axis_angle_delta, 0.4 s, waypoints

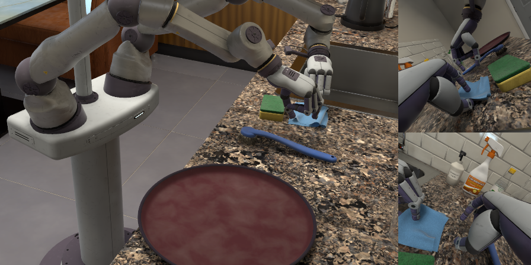R 692 94 55, 14 20 -97, 98 12 17, 19, tips 16 23 137, 25 80 138, 5 36 98, -11 31 88. L 663 218 27, 24 -44 -86, -46 73 -50, 1, tips 17 -34 137, 24 -68 138, 6 -36 98, -11 -30 88. Camera 1149 -1034 694, -49 71 -51, 81 59 4

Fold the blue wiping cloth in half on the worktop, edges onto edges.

right position: -0.8 2.0 -1.1; rotation: 0.20 0.26 -0.94 14.3; gripper: 2.1; thumb: 0.0 -0.2 0.0; index: 0.0 0.1 0.0; middle: 0.0 0.0 0.0; ring: 0.0 0.0 0.0
left position: 0.0 0.0 0.0; gripper: 0.1; thumb: 0.0 0.0 0.0; index: 0.0 0.0 0.1; middle: 0.0 0.0 0.0; ring: 0.0 0.0 0.0
